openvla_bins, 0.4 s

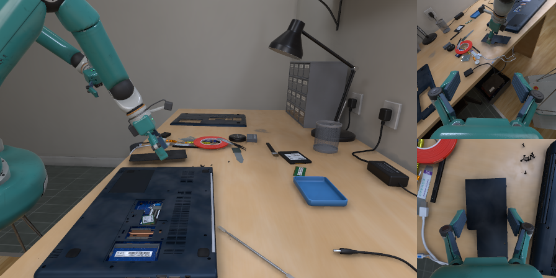R -143 41 809, 48 81 33, 16 29 -94, 79. L -388 -195 991, 70 60 -39, -71 49 -51, 96. Camera 300, 0 -96 -29

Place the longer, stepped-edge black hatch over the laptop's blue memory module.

145 109 89 129 162 142 203 128 128 128 128 128 128 255
